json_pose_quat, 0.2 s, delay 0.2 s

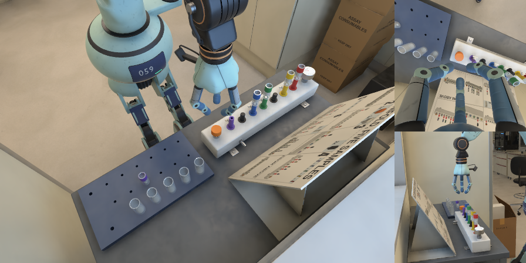R 464 13 163, 1 1 -100, 17 99 1, 29, tips 0 -23 147, 19 11 147, -19 11 147. Base. Camera 746 -203 592, -48 27 -83, 56 83 -5
{"arm": {"position": [0.464, 0.013, 0.163], "rotation": [0.007, 0.086, 0.996, 0.007], "gripper": 0.029, "thumb": [0.000, -0.023, 0.147], "index": [0.019, 0.011, 0.147], "middle": [-0.019, 0.011, 0.147]}, "base": [0.000, 0.000, 0.000]}

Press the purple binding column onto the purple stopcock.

{"arm": {"position": [0.462, -0.082, 0.145], "rotation": [0.003, 0.085, 0.996, 0.001], "gripper": 0.028, "middle": [-0.020, 0.011, 0.147]}}
